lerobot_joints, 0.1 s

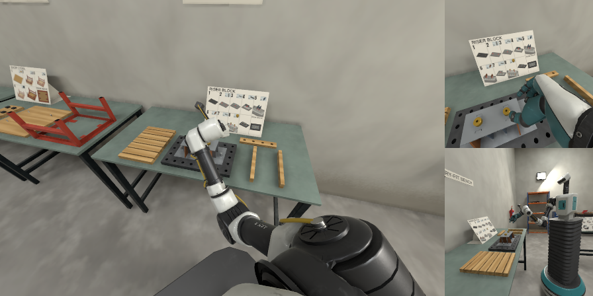R joints 30 0 100 -31 -86 84, 588 -319 197, 63 10 -77, 16 -99 0, 23, tips 15 20 125, 15 74 126, 6 43 74, -10 41 66, -22 39 59. Torso joints 373. Base. Head -32 42. Camera 73 -47 636, 62 -39 -68, -53 -85 1
{"j1.pos": 30.3, "j2.pos": 0.1, "j3.pos": 100.2, "j4.pos": -31.0, "j5.pos": -85.6, "j6.pos": 84.2, "grip.pos": 24, "thumb_x.pos": 15.1, "thumb_y.pos": 20.1, "thumb_z.pos": 124.6, "index_x.pos": 15.3, "index_y.pos": 73.6, "index_z.pos": 125.5, "middle_x.pos": 6.1, "middle_y.pos": 43.5, "middle_z.pos": 74.3, "ring_x.pos": -9.9, "ring_y.pos": 40.6, "ring_z.pos": 66.0, "little_x.pos": -21.6, "little_y.pos": 39.5, "little_z.pos": 59.2, "t1.pos": 372.8, "forward.pos": 0.0, "left.pos": 0.0, "turn_left.pos": 0.0, "pan.pos": -32.0, "tilt.pos": 41.9}

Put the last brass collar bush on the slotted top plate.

{"j1.pos": 30.5, "j2.pos": 0.1, "j3.pos": 102.1, "j4.pos": -30.9, "j5.pos": -87.4, "j6.pos": 83.1, "grip.pos": 25, "thumb_x.pos": 15.3, "thumb_y.pos": 20.3, "thumb_z.pos": 124.6, "index_x.pos": 15.3, "index_y.pos": 73.4, "index_z.pos": 125.5, "middle_x.pos": 6.0, "middle_y.pos": 43.6, "middle_z.pos": 74.5, "ring_x.pos": -9.9, "ring_y.pos": 40.3, "ring_z.pos": 65.5, "little_x.pos": -21.0, "little_y.pos": 39.5, "little_z.pos": 58.7, "t1.pos": 372.7, "forward.pos": 0.0, "left.pos": 0.0, "turn_left.pos": 0.0, "pan.pos": -31.9, "tilt.pos": 41.9}
